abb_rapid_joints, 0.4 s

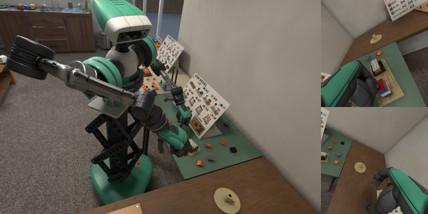R joints 16 130 -14 115 135 -40 -14, 423 -361 391, 0 0 -100, 94 35 0, 50, tips 15 14 124, 24 79 125, 7 79 125, -10 41 66, -21 39 59. L joints 7 52 -36 129 31 -53 27, 374 104 94, 4 -14 -99, -86 50 -10, 0, tips 21 -44 80, 18 -46 124, 6 -44 74, -10 -40 66, -22 -39 60. Torso joints 339. Base. Camera 487 -772 884, -23 76 -60, 92 37 11
T_ROB_R: MoveAbsJ [15.5,129.8,-14.1,115.3,135.3,-40.3,-13.9], vmax, fine, tool0;
T_ROB_R: g_MoveTo 50.0;
T_ROB_R: Set_thumb [14.9,14.3,124.4];
T_ROB_R: Set_index [23.7,79.2,125.5];
T_ROB_R: Set_middle [6.7,79.2,124.9];
T_ROB_R: Set_ring [-10.1,40.7,65.5];
T_ROB_R: Set_little [-21.0,38.7,59.4];
T_ROB_L: MoveAbsJ [7.2,51.7,-36.2,128.7,30.8,-52.8,26.6], vmax, fine, tool0;
T_ROB_L: g_MoveTo 0.0;
T_ROB_L: Set_thumb [21.1,-43.8,80.3];
T_ROB_L: Set_index [17.6,-45.7,123.7];
T_ROB_L: Set_middle [5.7,-43.6,74.3];
T_ROB_L: Set_ring [-10.2,-40.1,66.0];
T_ROB_L: Set_little [-21.9,-38.9,59.8];
Set_torso [339.1];
Set_base [0.0,0.0,0.0];

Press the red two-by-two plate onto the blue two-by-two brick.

T_ROB_R: g_MoveTo 49.9;
T_ROB_R: Set_thumb [14.6,13.7,124.4];
T_ROB_R: Set_index [23.7,78.9,125.4];
T_ROB_R: Set_middle [6.7,78.9,124.8];
T_ROB_R: Set_ring [-10.1,40.7,64.9];
T_ROB_R: Set_little [-20.5,38.6,59.2];
T_ROB_L: MoveAbsJ [7.0,51.7,-36.3,128.4,30.5,-52.3,26.5], vmax, fine, tool0;
T_ROB_L: Set_thumb [21.1,-44.1,80.4];
T_ROB_L: Set_index [16.8,-47.9,124.6];
T_ROB_L: Set_middle [5.7,-43.6,74.2];
T_ROB_L: Set_ring [-10.2,-40.1,65.9];
T_ROB_L: Set_little [-22.1,-38.1,60.4];
Set_base [0.1,0.0,0.0];
